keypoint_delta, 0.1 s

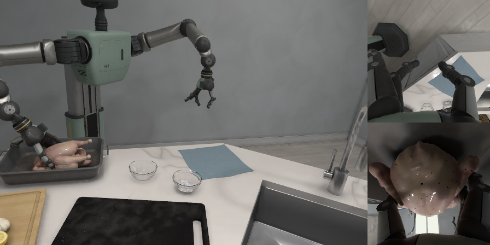R -474 541 911, 56 82 13, -24 1 97, 106, tips 0 -67 146, 23 81 144, 0 57 149, -23 80 145. L 139 419 1344, 0 100 0, 85 0 -53, 40, tips 0 30 145, 23 -98 133, 0 -28 147, -23 -98 133. Camera 593, 3 37 93, 100 -7 0

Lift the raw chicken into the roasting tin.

R499499501502500495499501504t500498501i500501500m500503501r500499501 L500500500503500498496500503t500499500i500495495m500500500r500495495
